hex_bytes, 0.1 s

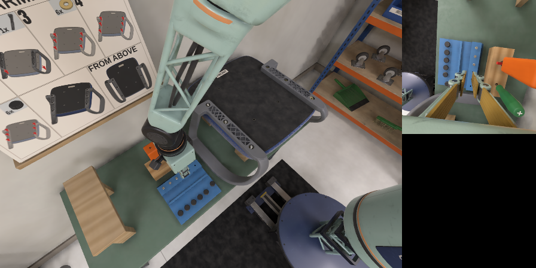R -82 714 246, 3 100 0, -62 2 79, 20. Base. Camera 841, -1 87 50, 100 1 0

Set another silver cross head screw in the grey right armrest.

85E8308AB800800800E37800800800
